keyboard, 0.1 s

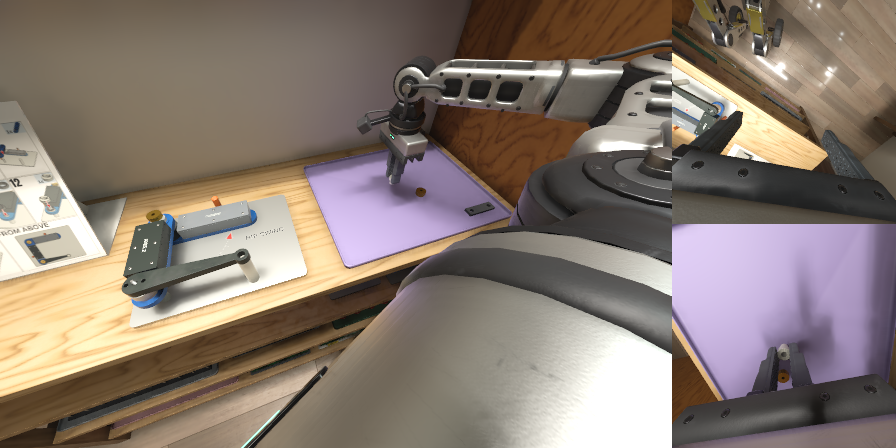R 139 360 457, 0 100 1, -32 -1 95, 16. L -404 80 -92, 0 100 0, -74 0 -67, 110. Base. Head -42 50. Camera 434, 0 77 64, 100 0 0

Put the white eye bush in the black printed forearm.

R> a22 r6 s17 x16
